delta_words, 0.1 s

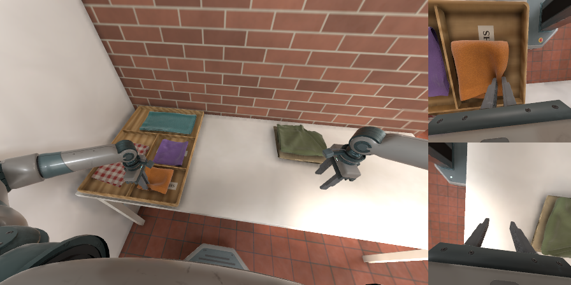R 465 616 306, 0 100 0, 14 0 99, 60. L -348 744 338, -1 99 -10, -4 -10 -99, 13. Base. Head 8 50. Camera 1577, 0 77 64, 100 0 0

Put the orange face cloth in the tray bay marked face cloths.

R right 0 L left 2 up 5 away 3 tipaway 2 cw 1 close 7 B500500500
